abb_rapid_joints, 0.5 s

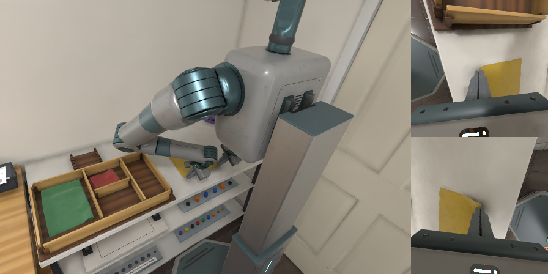R joints 30 44 -100 126 -6 -83 8, 348 -187 24, 47 0 -88, -88 1 -47, 2. L joints 49 13 -122 116 11 -94 32, 352 18 22, 47 0 -88, 88 -1 47, 1. Torso joints 929. Base. Camera -319 550 855, 62 -56 -56, -60 -79 12
T_ROB_R: MoveAbsJ [29.7,43.6,-99.9,125.8,-5.6,-82.5,8.3], vmax, fine, tool0;
T_ROB_R: g_MoveTo 1.7;
T_ROB_L: MoveAbsJ [48.9,12.8,-121.9,115.5,11.0,-93.8,32.1], vmax, fine, tool0;
T_ROB_L: g_MoveTo 1.5;
Set_torso [929.0];
Set_base [0.0,0.0,0.0];

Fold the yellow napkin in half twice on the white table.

T_ROB_R: MoveAbsJ [29.6,43.6,-99.9,125.7,-5.7,-82.5,8.3], vmax, fine, tool0;
T_ROB_R: g_MoveTo 0.0;
T_ROB_L: MoveAbsJ [36.9,18.1,-107.5,115.4,3.0,-95.7,16.6], vmax, fine, tool0;
T_ROB_L: g_MoveTo 0.6;
